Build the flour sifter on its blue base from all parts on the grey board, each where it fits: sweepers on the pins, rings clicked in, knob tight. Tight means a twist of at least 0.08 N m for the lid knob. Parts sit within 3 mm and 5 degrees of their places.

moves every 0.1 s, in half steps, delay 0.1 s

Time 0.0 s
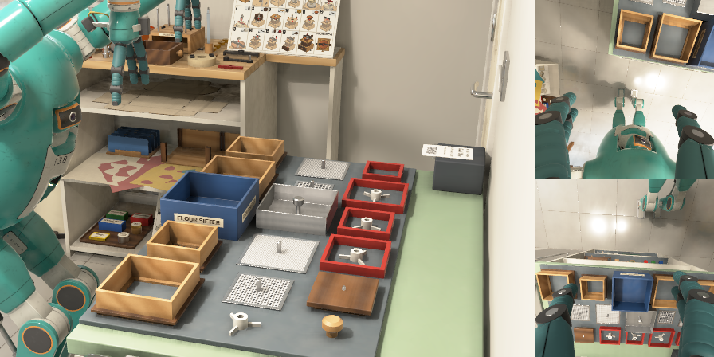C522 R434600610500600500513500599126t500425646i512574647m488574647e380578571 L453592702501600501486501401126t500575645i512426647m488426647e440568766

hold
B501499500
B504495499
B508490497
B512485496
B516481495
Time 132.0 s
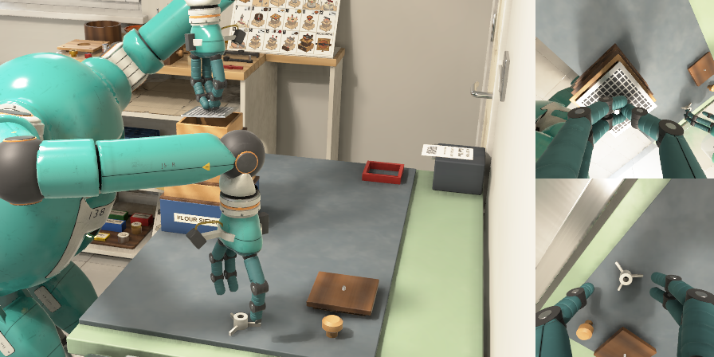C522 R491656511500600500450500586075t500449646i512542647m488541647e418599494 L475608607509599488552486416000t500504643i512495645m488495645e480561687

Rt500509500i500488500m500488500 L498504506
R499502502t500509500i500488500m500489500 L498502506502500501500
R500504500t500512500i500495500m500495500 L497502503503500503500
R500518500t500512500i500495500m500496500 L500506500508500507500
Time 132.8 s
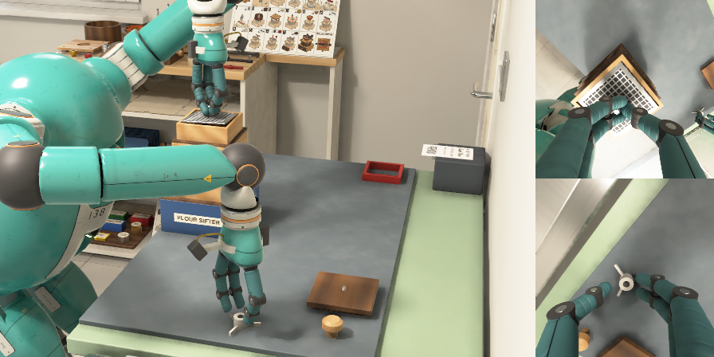C522 R492662511500600500450500586032t500474645i512522647m488522646e418601494 L475611607503600497552495415000t500504643i512495645m488495645e481562683

Rt500513497i500492498m500493498 L501530498
Rt500501500i500502500m500502500 L500534500
L500532500
L500526500
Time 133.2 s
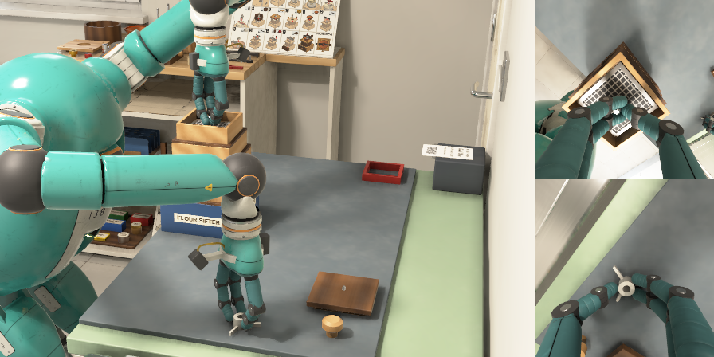C522 R492665511500600500450500586019t500482644i512517645m488518645e419602493 L475617607502600500552499415000t500504643i512495645m488495645e483564680

L500518500
hold
hold
hold
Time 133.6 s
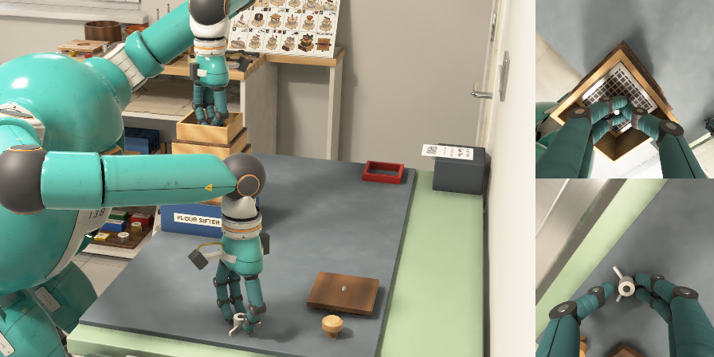C522 R492665511500600500450500586029t500477645i512523646m488523646e419602493 L475621607502600500552499415000t500504643i512495645m488495645e484566681

Lt500511502i500490501m500502498
hold
Lt500509502i500489502
Li500488502m500502499
Li500488502
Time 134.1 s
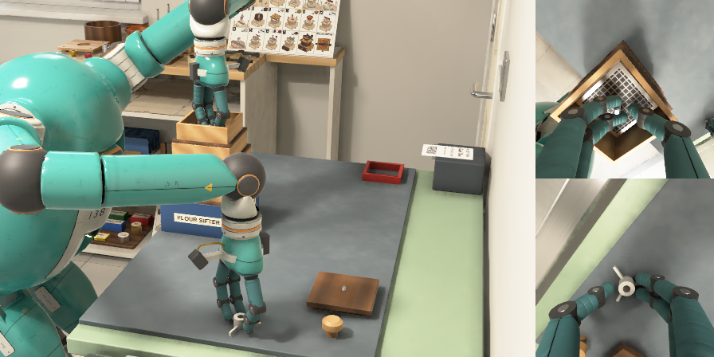C522 R492665511500600500450500586029t500477645i512523646m488523646e419602493 L475621607502600500552499415005t500514645i512486646m488497643e484566681

Li500494501m500501500
Li500500499m500499500
Li500503499
hold
Li500502500
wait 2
Rt500504500i500496500m500496500 Lt500505500i500501500m500484504
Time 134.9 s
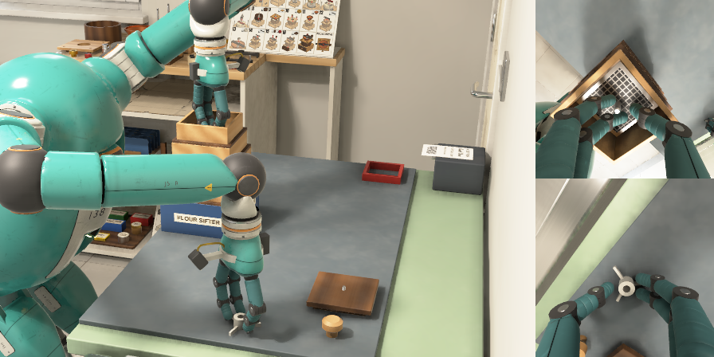C522 R492665511500600500450500586029t500477645i512523646m488523646e419602493 L475621607502600500552499415009t500515645i512480646m488497643e484566681

hold
Rt500504500i500496500
Rt500504500i500496500m500496500
Rt500504500i500496500m500496500
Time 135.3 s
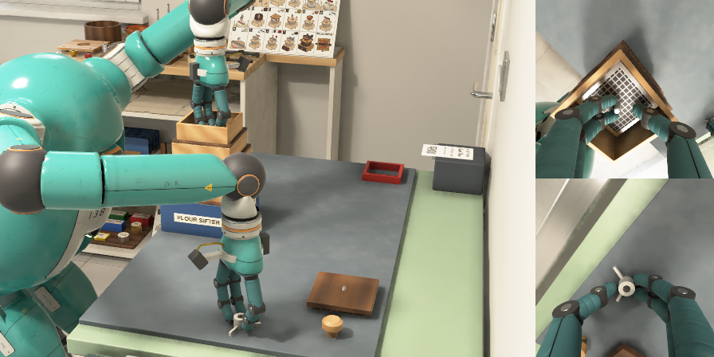C522 R492665511500600500450500586022t500480645i512519646m488519646e419602493 L475621607502600500552499415020t500520645i512481646m488483646e484566681

Rt500504500i500496500
Rt500504500i500496500m500496500
Rt500499500i500496500m500496500
R499490502t500501500i500501500m500501500 L500488500
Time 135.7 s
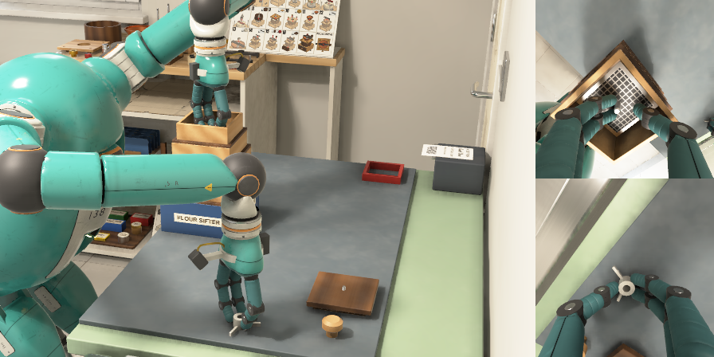C522 R492665511500600500450500586014t500484645i512516646m488516646e419602493 L475621607502600500552499415021t500520645i512481646m488482647e484566681

R498472508t500506498i500497499m500498499 L500466500
R495454524500498500500t500513495i500493497m500494497 L505446504500498500500e484478506
R491444545500496500500t500515494i500489496m500489496 L516434511500494500500e483476510
R488440563500494500500i500488495 L535444523498486499500e489486522
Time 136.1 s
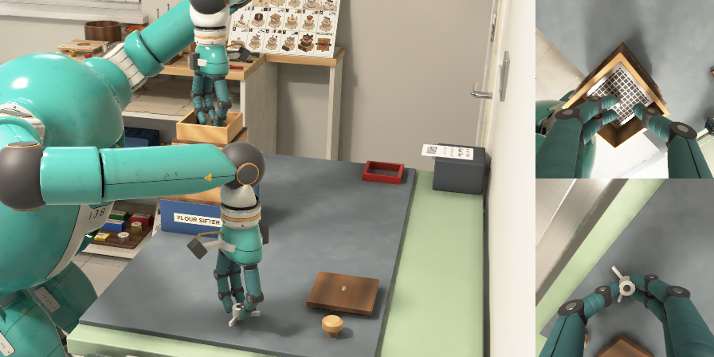C522 R491659513500600500449500586012t500486645i512515646m488515646e419600494 L475614607502600500553499415021t500520645i512481646m488482647e482563681

R486438575500494500500m500489496 L560472538498474501500e499502539
R487436582500494500500 L577496551499464502500
R486434583500494500500e522468519 L585504558499462502500
R486432583500494500500i500488496m500491497 L585508558498464499500
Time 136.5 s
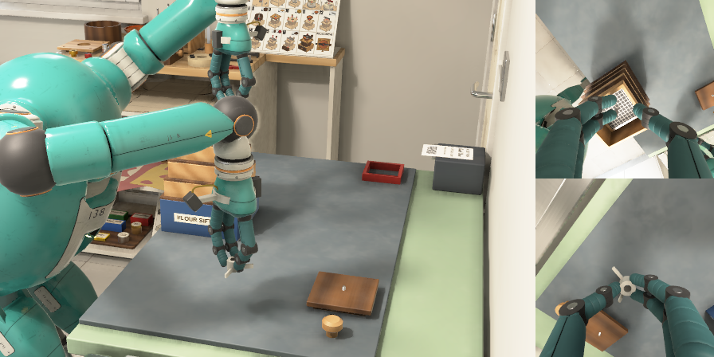C522 R488646528501600500445501584010t500487645i512515646m488514646e421595496 L486607615501600499567498426021t500520645i512481646m488482647e481563688

R484434583502494501500 L581518557498466499500
R484434583501494502500 L579528552498464499500
R485434581501494502500 L573538548500464500500
R486432583500494500500 L575544551500464500500
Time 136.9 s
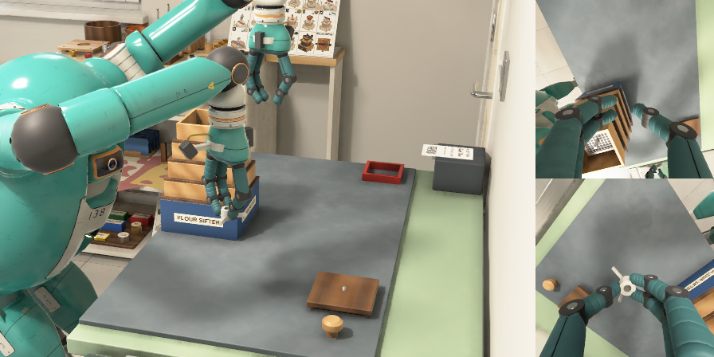C522 R485632546500600500442501581010t500487645i512514646m488514646e426589501 L504611627501600497584498446021t500520645i512481646m488482647e483568698

R484434583500494500500 L578550554498462499500e506524531
R484434583502494501500e535458545 L582554555498462499500e506526529
R485434581502494501500 L580554554498464499500e508528523
R486440585500494500500 L580556554498462501500e509530519
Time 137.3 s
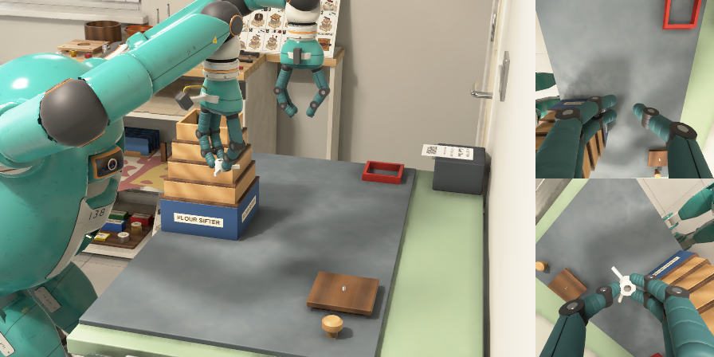C522 R481617564500600499438501578010t500487645i512514646m488514646e434581509 L521621638501600497596498471021t500520645i512481646m488482647e485573704

R484448591499494502500e526446562 L582556555498462499500
R484458597502492501500e523446565 L581554557498462499500
R482472599502492501500e527460566 L579554556498464499500
R481484603500492500500e532472570 L582558555498464499500
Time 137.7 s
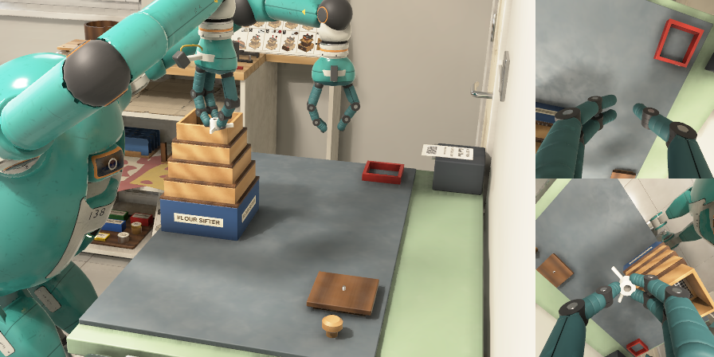C522 R477606583500600499434501575010t500487645i512514646m488514646e440571522 L538633650502600496600498499021t500520645i512481646m488482647e487580707

R482490603500492500500e531476573 L580556554498464499500
R484506589502494501500e528486562 L582556555498462499500
R490530562502496501500 L580554554500462500500
R495538532 L577552551500464500500
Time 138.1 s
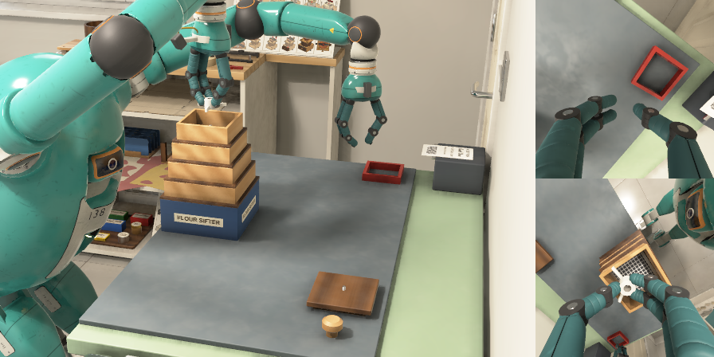C522 R473604604500600499430501572010t500487645i512514646m488514646e447566537 L555645662502600495597500526021t500520645i512481646m488482647e491588705

R499530510 L570548545498468499500
R500514500 L553536534499476498500
R498506499 L530520519501486498500
L514508508501494498500
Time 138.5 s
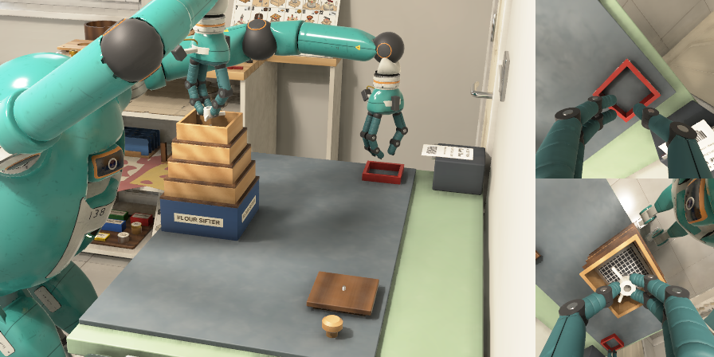C522 R473610608500600499430500571010t500487645i512514646m488514646e449567539 L570655672503600494588500548021t500520645i512481646m488482647e496597695

R500500500
hold
L502500501500500500500
hold
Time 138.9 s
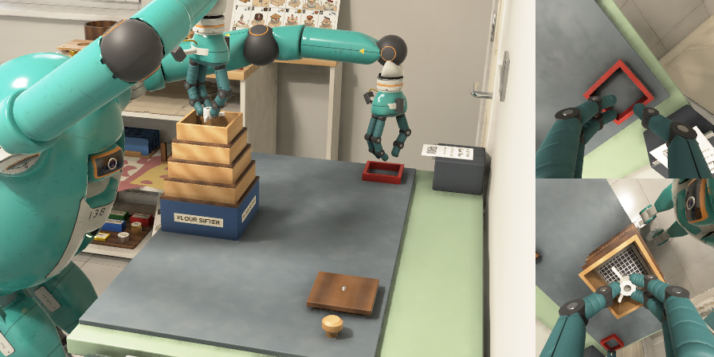C522 R472610608500600500430500571010t500487645i512514646m488514646e449568539 L571656673503600494586500550021t500520645i512481646m488482647e497599693

hold
hold
R502508499500504500500 L498518499
R504514499501510502500 L498536499
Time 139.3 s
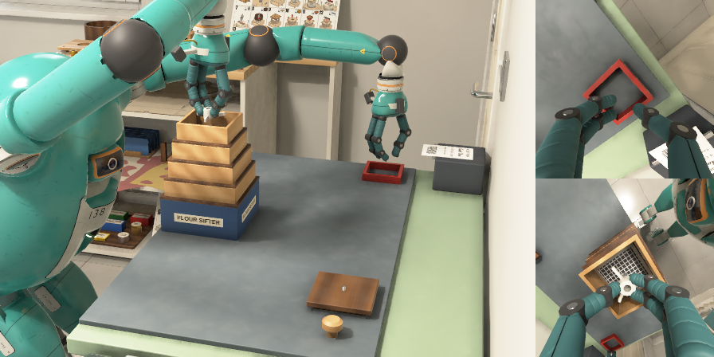C522 R472610608500600500430500571010t500487645i512514646m488514646e449568539 L572656673503600494586500550021t500520645i512481646m488482647e497599693

R505516497501512502500 L499544502
R502514499501510502500 L499538502
R502512499500506500500 L500522500
R500510500 L500508500
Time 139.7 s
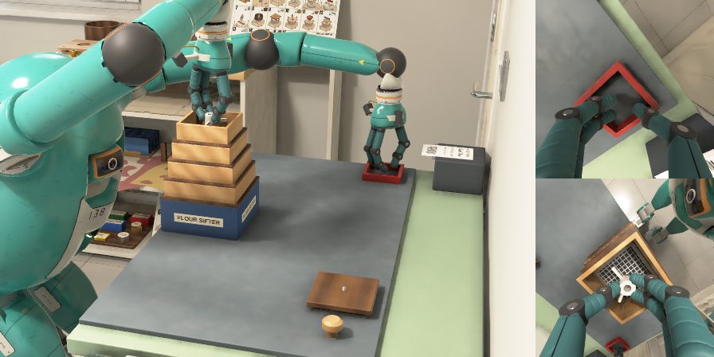C522 R473613608498600500435499576010t500487645i512514646m488514646e450569538 L571664673503600494586500550021t500520645i512481646m488482647e497602695

R500508500500502500500
R500508500
R500514500
R498520499
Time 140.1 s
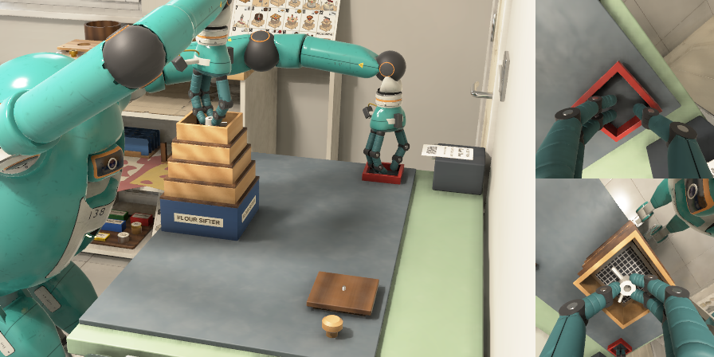C522 R473615608498600500436499577010t500487645i512514646m488514646e450570538 L571665673503600494586500550021t500520645i512481646m488482647e497603695

R498522499e499504496
R500518500
R500510500
hold
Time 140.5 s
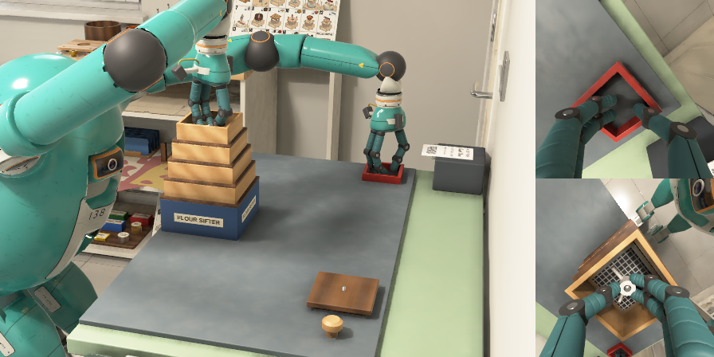C522 R473620608498600500436499577010t500487645i512514646m488514646e451571537 L571665673503600494586500550021t500520645i512481646m488482647e497603695

hold
hold
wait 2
Lt500517500i500486501m500487501
Li500482502m500483502
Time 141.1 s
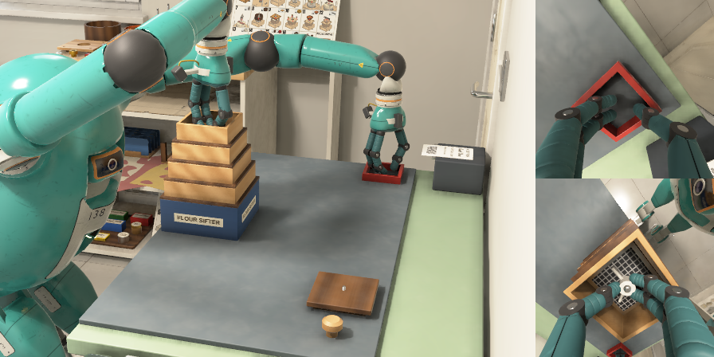C522 R473620608498600500436499577010t500487645i512514646m488514646e451571537 L571665673503600494586500550023t500521645i512481646m488481647e497603695

Li500482502m500483502
Rt500512495i500487495m500490496 Lt500510500i500482501m500484500
Lt500516500i500480501m500483500
Lt500523500i500480500m500482500
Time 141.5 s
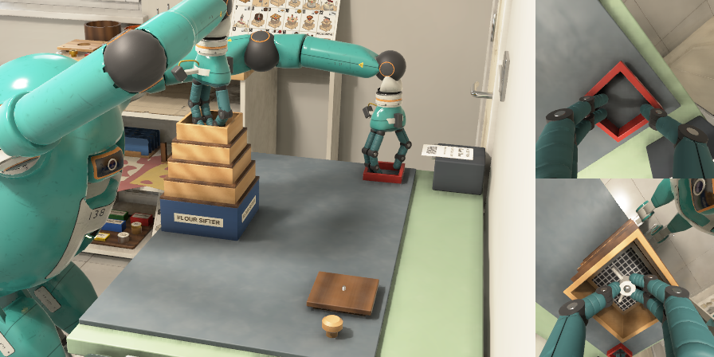C522 R473620608498600500436499577010t500487645i512514646m488514646e451571537 L571665673503600494586500550044t500529644i512468648m488467648e497603695

Lt500527500i500480500m500480500
Lt500530501i500480500
hold
Lt500530501
hold
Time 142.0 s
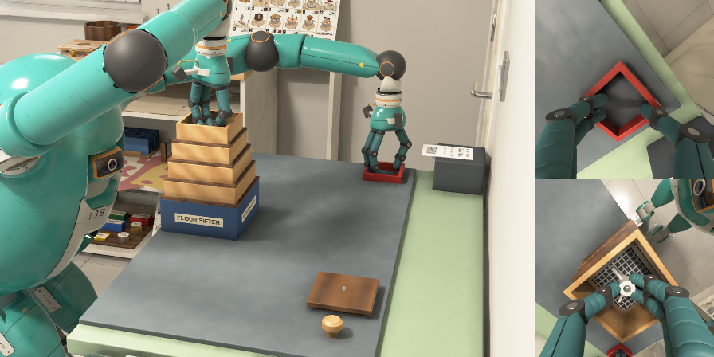C522 R473620608498600500436499577010t500487645i512514646m488513646e451571537 L571665673503600494586500550045t500530644i512468648m488467648e497603695

hold
Rt500506498i500494498m500495499 L498482499
R500500500t500500499i500499500m500499500 L493462494
Rt500499500i500501500m500501500 L478450483
R500496500t500498500i500503500m500503500 L460444472t500507500i500484499m500483499
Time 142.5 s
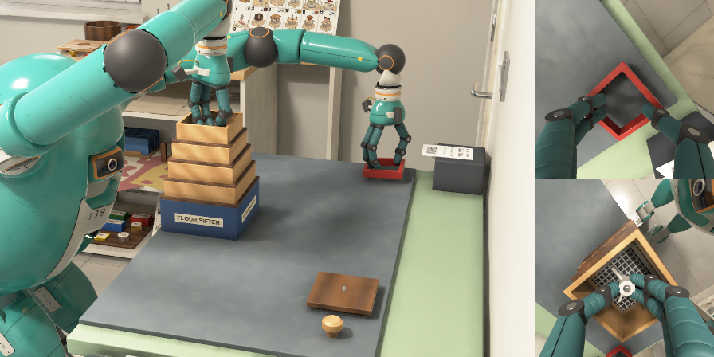C522 R473620608498600500436499577012t500485645i512515646m488514646e451571537 L570660672503600494586500550049t500533645i512467648m488466648e497601696

R500478500t500497500i500503500m500504500 L444438463t500509500i500483499m500481499
R502456499 L434438456t500512500i500482499m500480499
R510440488500502500500t500498500m500501500 L429438452499500502500t500520501i500480499m500480499
R520438475500508500500t500498500i500501500e484478497 L429438452t500527502i500480499m500480499
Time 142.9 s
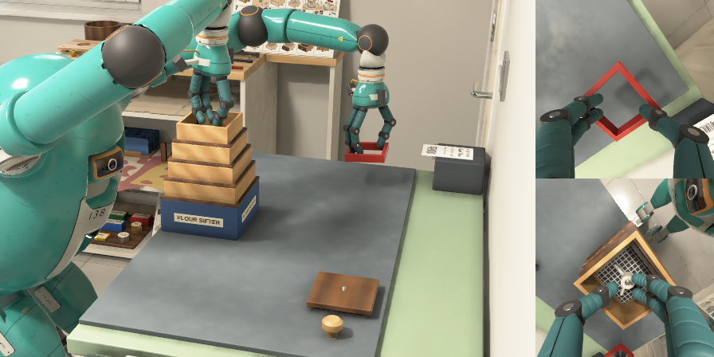C522 R474613608498600500436499577018t500482645i512518647m488518646e450570537 L558647664504600495586499550049t500528643i512462648m488462648e492590704

R540460447500518500500m500501500e483490480 L429438452t500530501
R558486423500528500500i500501500e487506467 L429438452
R567500411498532499500t500499500e490516464 L429440452501500502500
R569504414498532499500e492514471 L429436452
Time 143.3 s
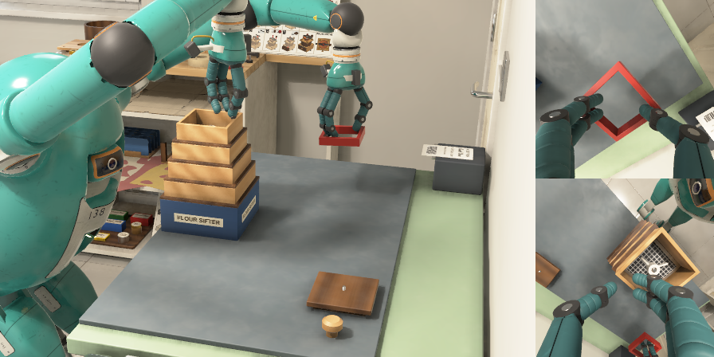C522 R483606595498600501449498586021t500481645i512519647m488518646e447568534 L542634654504600495586499551049t500528643i512462648m488462648e487581708

R563524420498528499500 L429438452
R557544425499526498500 L429438452
R557558425499526498500 L429438452e482460484
R559564426498528499500 L429436452
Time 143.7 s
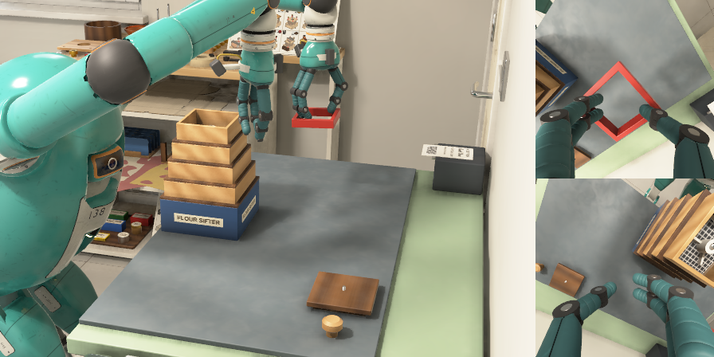C522 R497612578499600501468499595021t500480645i512519647m488519646e446573527 L527620643503600495586499551049t500528643i512463648m488462648e484574707

R556568429498526499500 L429438452
R556568431499526498500e507532483 L429440452501502502500
R556568429499526498500e508530488 L425446451
R557568427501526498500e511534491 L421454448
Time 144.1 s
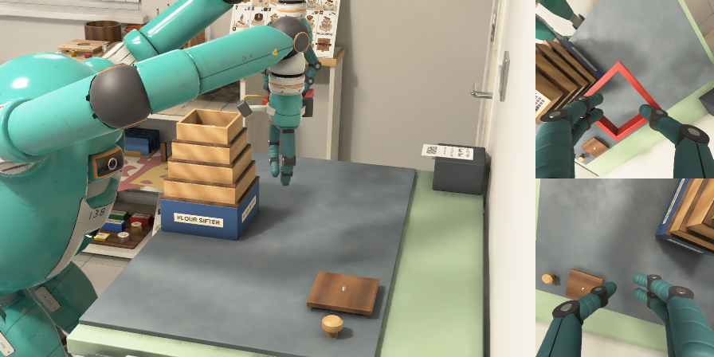C522 R509627563499600500488499599021t500480645i512519647m488519646e448581523 L511607633503600496587499550049t500528643i512463648m488462648e480565703

R556570429501526498500 L418476447
R556570429498526499500 L414496444e494484469
R556568429498526499500 L412506443e502494465
R556566429499524498500 L414508446e507498460
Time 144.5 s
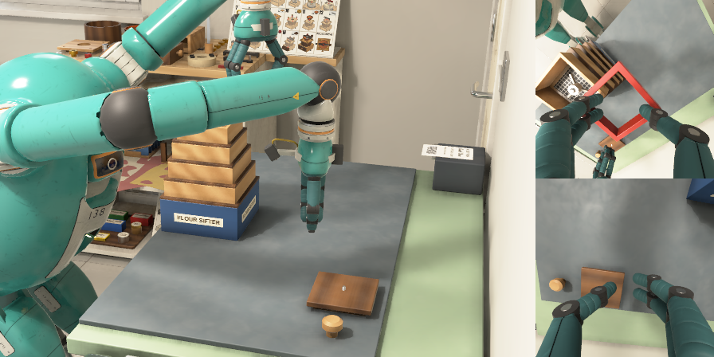C522 R522642548499600501507499600021t500480645i512519647m488519646e451589522 L493603621503600496587499550049t500528643i512463648m488462648e477560696

R551562433499524498500 L419508449499500502500e508500459
R543554444499520498500 L430508455
R529536465498514499500 L453506470
R515516484 L475502485
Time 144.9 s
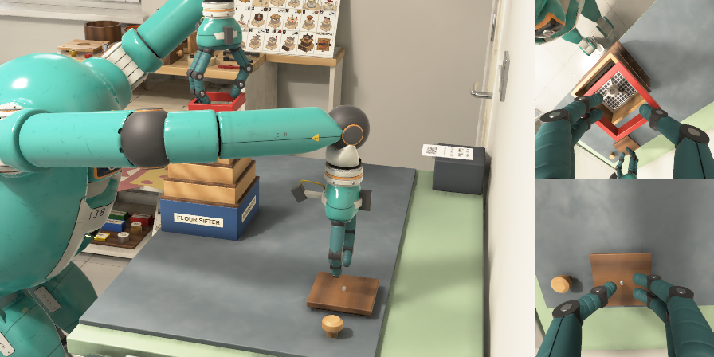C522 R532654535500600501523499597021t500480645i512519647m488519646e457598526 L477605611503600496587499550049t500528643i512463648m488462648e478559688

R506506495 L493500496
L498500499
hold
hold
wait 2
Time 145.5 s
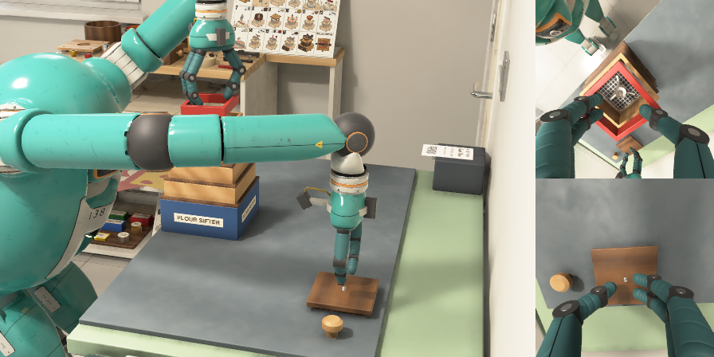C522 R533655533500600500525500597021t500480645i512519647m488519646e458600528 L475605610503600496587500550049t500528643i512463648m488462648e478558686

R501500498t500495500i500505500m500505500 L500506500496502501500
R501502498t500487500i500513500m500513500 L501510502489502501500e515520519
Rt500480500i500521500m500521500 L501512504487502500500e519526522
R501502502t500475500i500525500m500525500 L501512502489500501500e515522519
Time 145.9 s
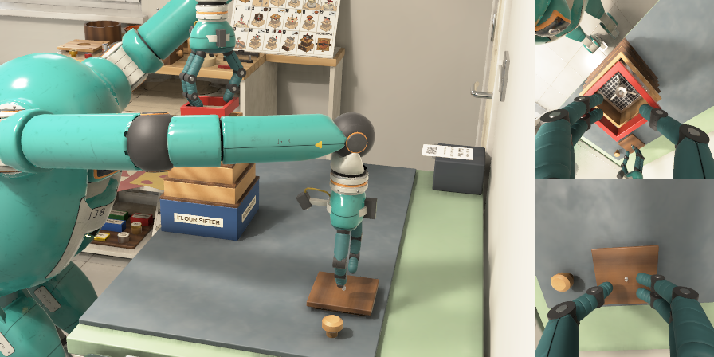C522 R533655533500600500525500597038t500472645i512527647m488527646e458600528 L476607610502600491587502549049t500528643i512463648m488462648e479560688

R500502500t500474500i500527500m500527500 L502512501494500500500e509514511
R500506500t500474500i500526500m500525500 L500510500
R500520500500502500500t500482500i500520499m500520500 L499508502
R502532501t500489500i500513499m500513500 L498504506
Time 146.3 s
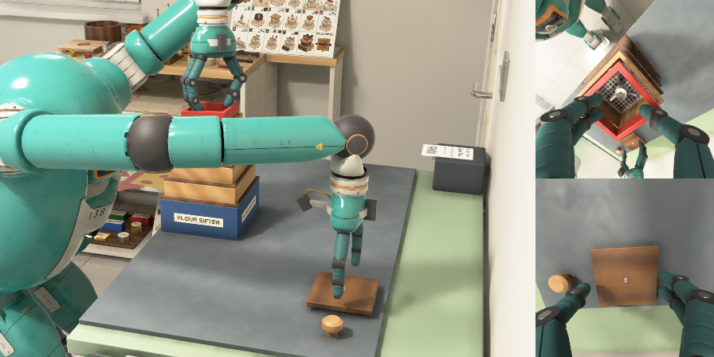C522 R534657533500600500525500597102t500440646i512559648m488558647e459601528 L476609610502599487587504549049t500528643i512463648m488462648e481563691

R502538501t500492499 L496502505502500501500
R502534501 L497502503
R500520500t500498500 L500504500507500504500
L502506499510500507500
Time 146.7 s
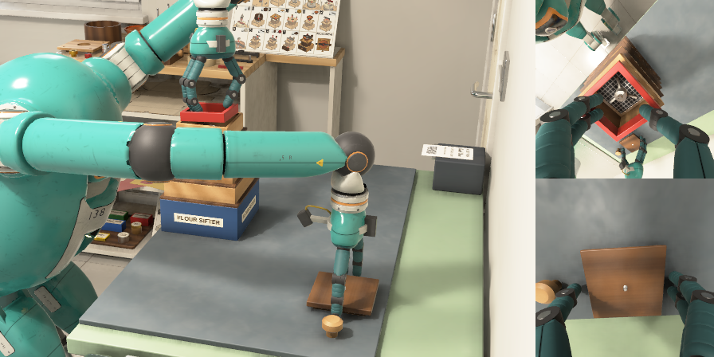C522 R534664533500600500526500597121t500430645i512568647m488568647e459604528 L475610611502599489587504549049t500528643i512463648m488462648e481563691

Rt500501500 L501508496511500505500
L501510496509500505500
L501516498
L502526499
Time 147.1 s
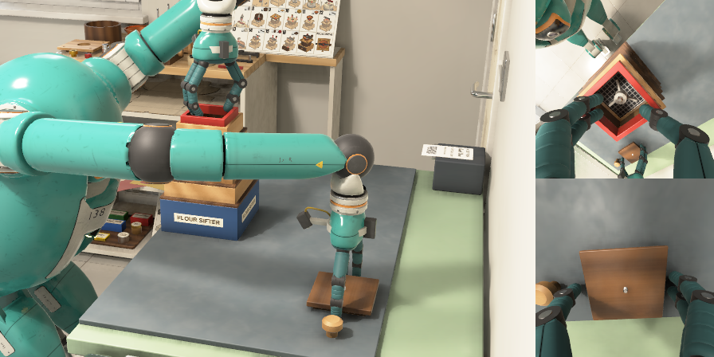C522 R534664533500600500525500597120t500431645i512568647m488568647e459605528 L475612611497600496587504549049t500528643i512463648m488462648e482564687

L502532501
L500530500
L500516500
hold
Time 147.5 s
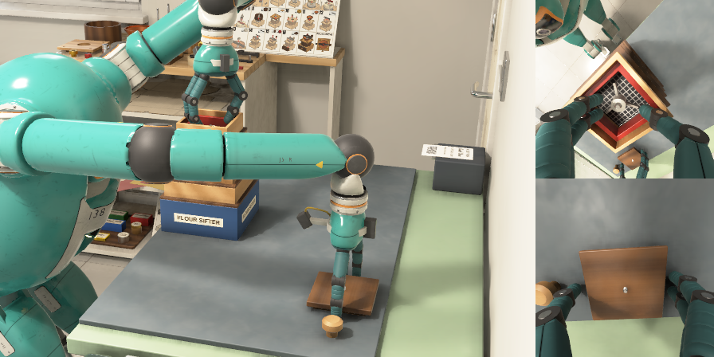C522 R534664533500600500525500597120t500431645i512568647m488568647e459605528 L476618611497600496587504549049t500528643i512463648m488462648e484566687

L500500500
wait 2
L501504498
L501510498
L500514500
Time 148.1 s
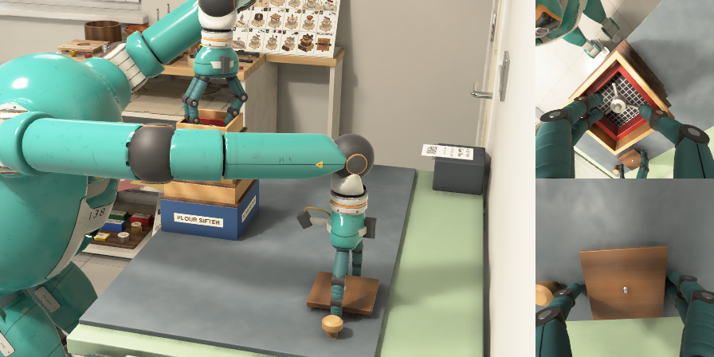C522 R534664533500600500525500597120t500431645i512568647m488568647e459605528 L476619610497600496587504549049t500528643i512463648m488462648e484566687

L499514502
L500516500
L502520501t500511503i500483499m500483499
Lt500516504i500481499m500480499
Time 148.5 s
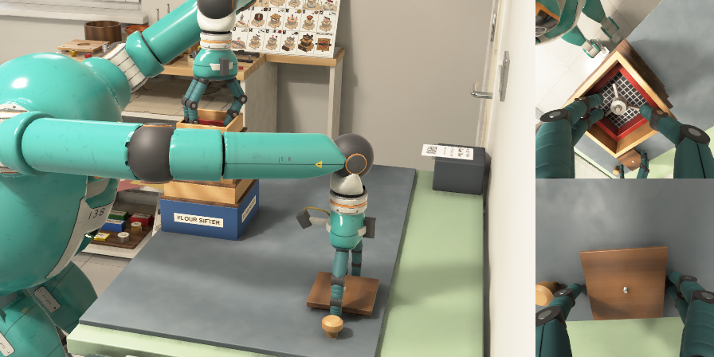C522 R534664533500600500525500597120t500431645i512568647m488568647e459605528 L475619610498600496587504549049t500529643i512463648m488463647e484567687

Lt500521503i500480499
L500514500t500526502i500480499m500480499
L500506500t500530501
L500502500
L500496500
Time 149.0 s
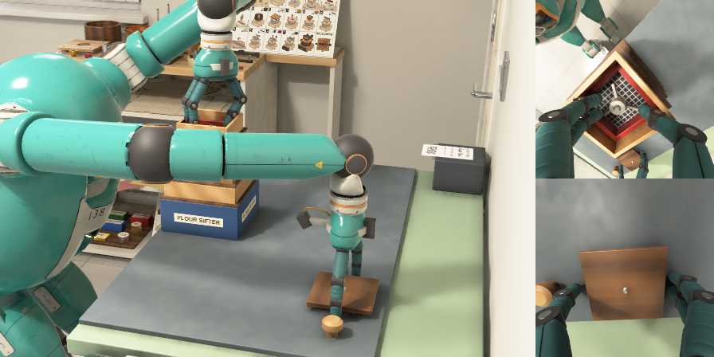C522 R534664533500600500525500597120t500431645i512568647m488568647e459605528 L476619611498600497587503549049t500528644i512462648m488462647e484567686

hold
L500496500
hold
hold
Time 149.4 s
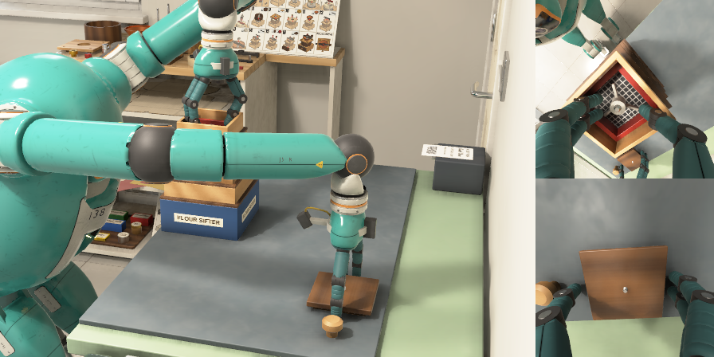C522 R534664533500600500525500597120t500431645i512568647m488568647e459605528 L476619611497600496587504549049t500528644i512462648m488462647e484567687

hold
Lt500487501i500514498m500516499
Li500515498
Li500513498
Lt500494500i500507499
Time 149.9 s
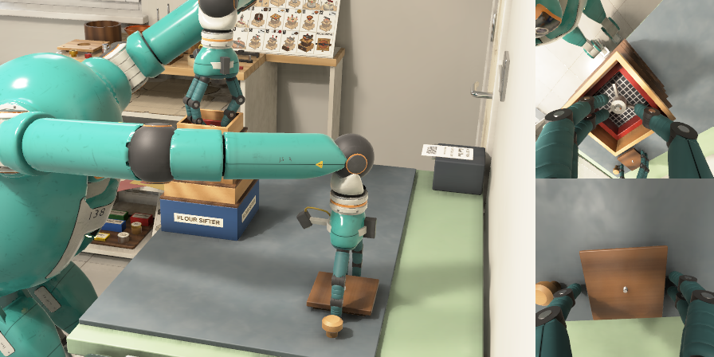C522 R534664533500600500525500597120t500431645i512568647m488568647e459605528 L476618610497600496587504549028t500519646i512473646m488474647e484567687

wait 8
Rt500503500i500498500m500499500
Rt500511500i500489500m500490500
Rt500512500i500488500m500489500
Rt500509500i500490500m500490499
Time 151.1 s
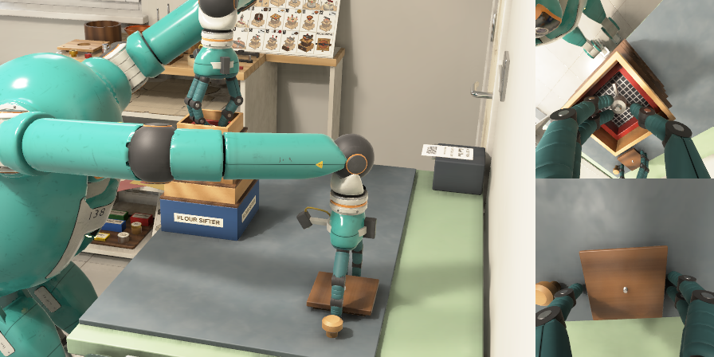C522 R534664533500600500525500597112t500435646i512564647m488565647e459605528 L476618611497600496587504549021t500516646i512477646m488478646e484567687

Rt500501501i500499500m500501500
Rt500508503i500493502m500494502
Rt500519503i500485502m500486502
Rt500523502i500481502m500482502
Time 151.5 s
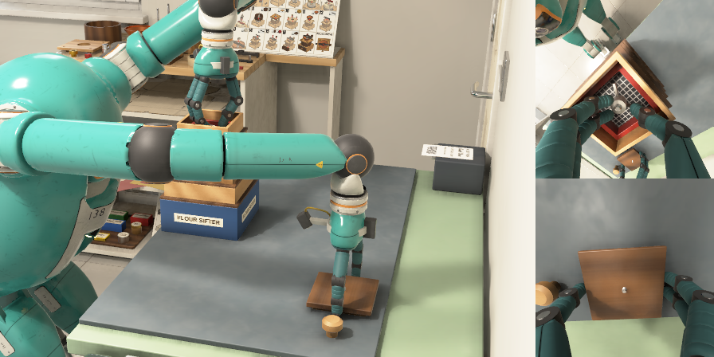C522 R534664533500600500525500597103t500439646i512559647m488560647e459605528 L476618611497600496587504549021t500516646i512477646m488478646e484567687

R500500500t500524500i500478500m500480500
R499484504t500526499 L500486500
R493464508m500480500 L500464500
R481444522t500527500m500481501e483456487 L501442504
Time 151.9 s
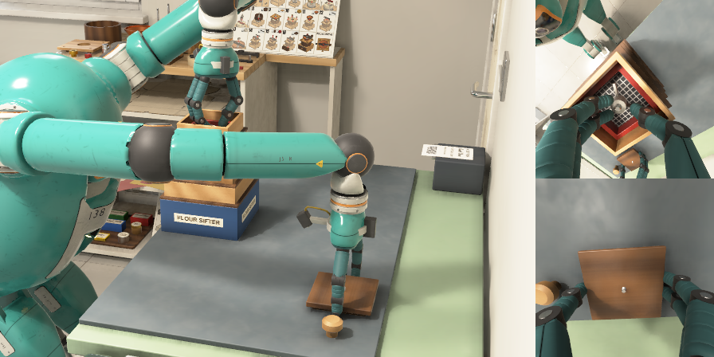C522 R534663534500600500525500597100t500440646i512557647m488557647e459604528 L476618611497600496587505549021t500516646i512477646m488478646e484566687

R468434539e475448478 L500434513
R457426554 L511452543501500498500
R451424561 L524482576
R450422565 L533508595502500499500
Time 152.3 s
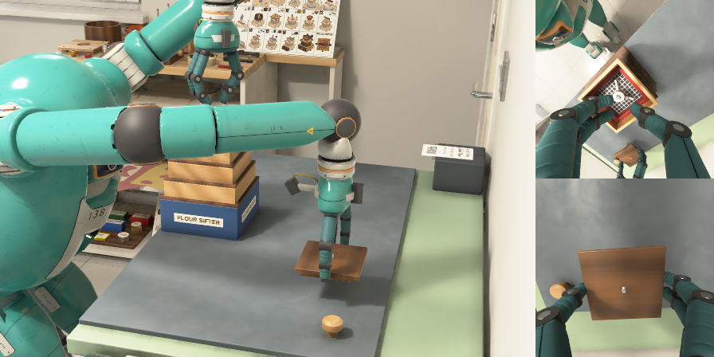C522 R527650541500600500525500597100t500440646i512557647m488557647e454594524 L477606614498600496587504549021t500516646i512477646m488478646e481563690

R449422567 L532518599e491522589
R450422565 L527530593502500499500e486524585
R449422562 L527542587
R448422564 L527552585504500499500
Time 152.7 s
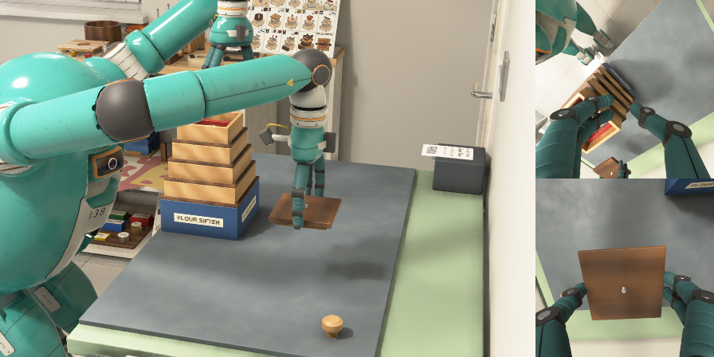C522 R516633555501600499525500597100t500440646i512557647m488557647e449585522 L483609635499600497587503549021t500516646i512477646m488478646e479568709

R448420564e483454514 L525554584
R448422564e486452521 L524556582
R448424564e487454523 L524556582502500499500
R449426567 L525558580
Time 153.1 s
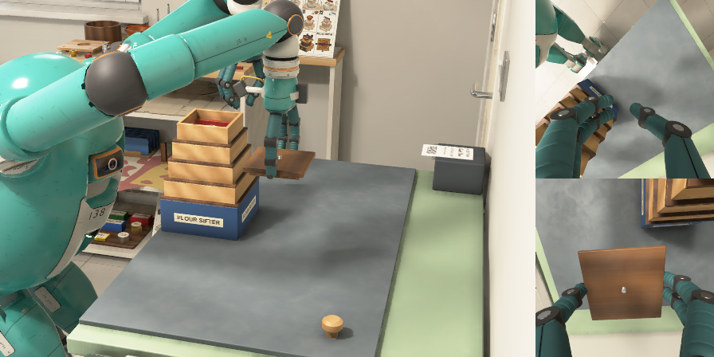C522 R505617568500600499525501597100t500440646i512557647m488557647e446575525 L489621653499600498587502549021t500516646i512477646m488478646e475577725

R449430568 L525556580502500499500
R443454575 L525556580
R434480583 L525554578502500499500
R431500588e495476526 L519544562
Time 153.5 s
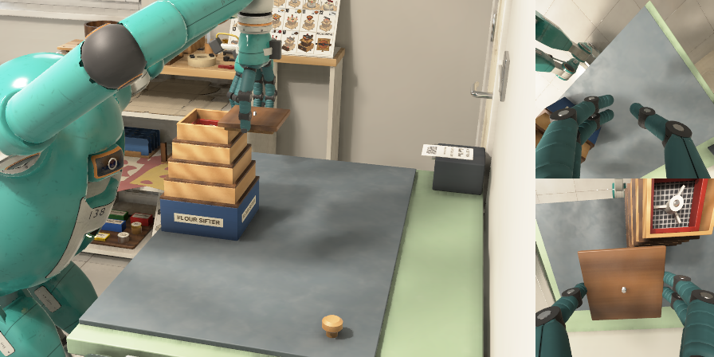C522 R493603583500600499525501597100t500440646i512557647m488557647e444567530 L494633670499600499587501549021t500516646i512477646m488478646e467585739

R433508589502500501500e495474530 L512530543
R437508582 L506516523
R443508575
R460506553
